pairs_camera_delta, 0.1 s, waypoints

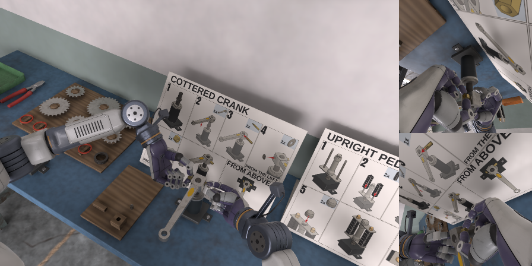R 11 134 799, -88 -39 27, 29 1 96, 0, tips 18 35 106, 20 55 108, 6 45 62, -10 43 56, -22 42 51. L -19 119 803, 86 43 -29, 27 -84 -47, 2, tips 17 -35 106, 18 -60 108, 6 -43 74, -10 -40 66, -21 -39 59. Base. Camera 775, 10 -71 -70

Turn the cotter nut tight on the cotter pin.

R: position x=+0 y=+0 z=-1 rotation rx=+0.0 ry=+0.3 rz=+0.3 grip=+1 thumb thumb_x=+1 thumb_y=+5 thumb_z=-2 index index_x=-1 index_y=-6 index_z=-4 middle middle_x=+0 middle_y=+0 middle_z=+1 ring ring_x=+0 ring_y=-1 ring_z=+1 little little_x=+1 little_y=+0 little_z=+0 | L: position x=+1 y=+0 z=-1 rotation rx=-8.3 ry=-3.8 rz=+2.8 grip=-2 thumb thumb_x=+1 thumb_y=-4 thumb_z=-3 index index_x=+1 index_y=+7 index_z=-4 middle middle_x=+0 middle_y=+0 middle_z=-3 ring ring_x=+0 ring_y=+0 ring_z=-2 little little_x=+1 little_y=+0 little_z=-3 | base forward=+0 left=+0 turn_left=+0.1
